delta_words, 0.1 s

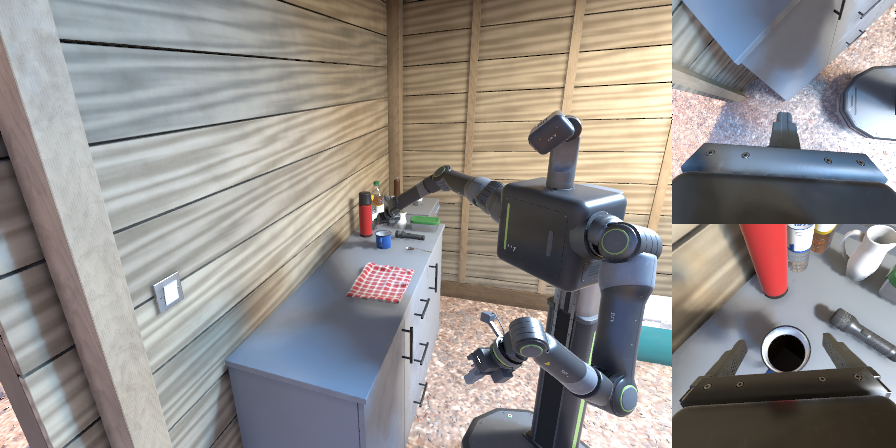R 212 708 1910, -21 74 64, 95 0 32, 110. L 292 695 755, -41 83 37, 89 29 34, 0. Camera 830, -2 34 94, 100 6 0

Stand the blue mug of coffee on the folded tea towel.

R down 6 L down 5 tipaway 0
